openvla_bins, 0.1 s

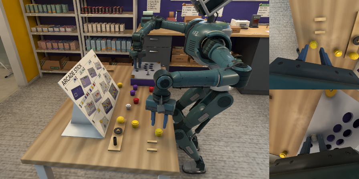R 20 -164 1317, 0 87 49, 84 -26 47, 25. L 103 145 779, 0 87 49, -93 -18 31, 38. Base. Camera 572, 0 -87 -49

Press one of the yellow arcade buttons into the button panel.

129 121 126 128 128 128 57 129 128 128 128 128 128 89 128 128 128
